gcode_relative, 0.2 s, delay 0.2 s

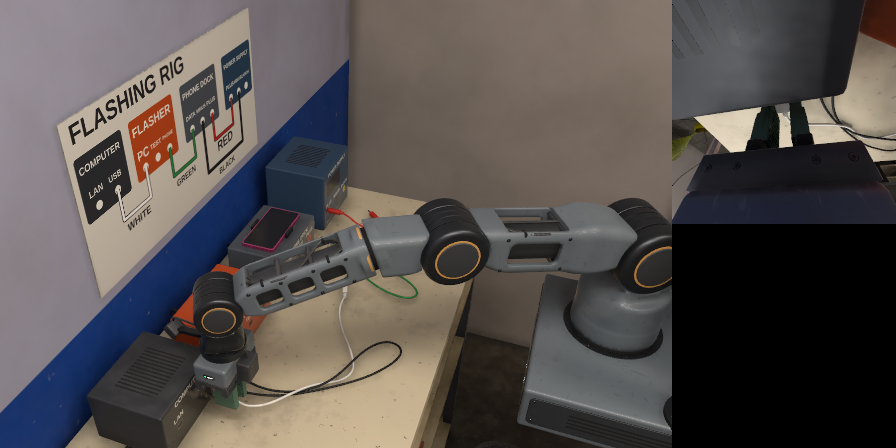R 611 328 53, -1 -1 -100, 0 -100 1, 16. Base. Camera 207 938 871, 29 -77 -57, -94 -35 0

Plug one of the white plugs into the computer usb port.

G91 G1 X-7.1 Y0.2 Z-0.2 A0.0 B0.0 C0.0 S8.9
M100 (base) 6.3 0.0 0.0
